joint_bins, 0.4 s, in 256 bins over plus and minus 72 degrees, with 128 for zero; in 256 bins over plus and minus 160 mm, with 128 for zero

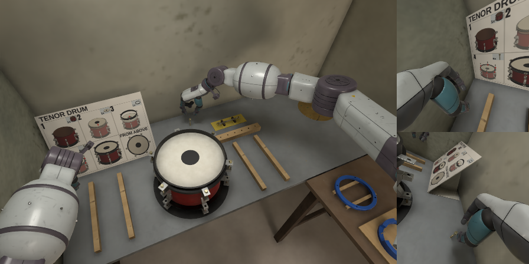R joints 99 44 -86 60 105 -43 -32, 934 -337 102, 6 4 -100, 79 61 7, 11, tips 21 36 153, 23 81 155, 9 54 93. L joints 104 38 -89 74 49 -69 73, 940 272 143, 0 0 -100, -89 -45 0, 32, tips 22 -32 153, 30 -84 155, 6 -84 154. Torso joints 479. Base. Camera 323 218 877, 47 -47 -75, -71 -70 0

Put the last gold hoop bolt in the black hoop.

127 128 128 128 127 129 130 24 128 128 128 128 128 128 128 128 128 128 128 128 128 128 128 128 67 128 128 128 128 128 128 128 128 128 128 128 128 128
